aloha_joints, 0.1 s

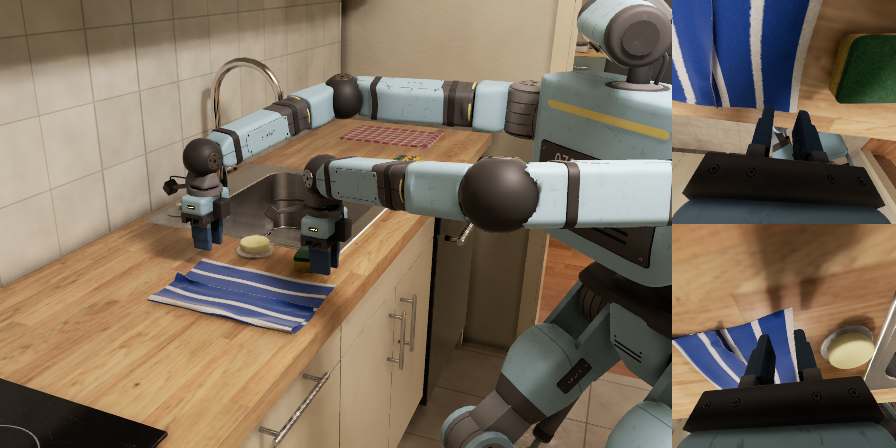R joints 91 43 -101 70 -86 80 73, 732 -394 963, 0 0 -100, -72 -69 0, 26. L joints 92 -12 -102 68 -84 79 33, 552 -204 963, 0 0 -100, -72 -69 0, 26. Torso joints 288. Camera 956 845 1485, -35 -86 -37, -93 37 1
[1.599, -0.211, -1.787, 1.180, -1.461, 1.378, 0.570, 0.27, 1.585, 0.745, -1.771, 1.227, -1.497, 1.393, 1.282, 0.28, 0.288]

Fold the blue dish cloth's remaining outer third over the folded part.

[1.602, -0.215, -1.783, 1.181, -1.458, 1.380, 0.575, 0.27, 1.605, 0.749, -1.798, 1.233, -1.480, 1.389, 1.281, 0.28, 0.287]
